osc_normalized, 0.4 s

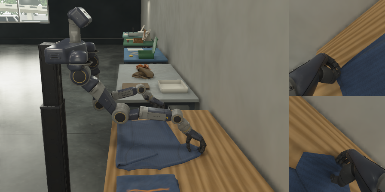R 698 -208 816, -1 0 -100, 100 3 -1, 44, tips 16 20 124, 21 79 125, 4 80 125, -12 78 122, -28 79 110. L 558 270 852, 12 1 -99, -99 -3 -12, 0, tips 18 -47 122, 22 -60 126, 4 -56 125, -12 -51 121, -28 -53 109. Base. Camera 305 -1713 1572, 7 96 -28, 100 -7 1

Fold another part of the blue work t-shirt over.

[-0.018, 0.001, -0.001, 0.000, 0.000, 0.000, 0.77, 0.000, 0.052, -0.009, 0.001, -0.057, -0.010, 0.000, -0.053, -0.005, 0.000, -0.062, 0.000, -0.001, -0.056, 0.000, 0.000, 0.000, 0.000, 0.000, 0.000, 0.000, 1.00, 0.000, 0.000, 0.000, 0.000, 0.000, 0.000, 0.000, 0.000, 0.000, 0.000, 0.000, 0.000, 0.000, 0.000, 0.000, 0.000, 0.000, 0.000]
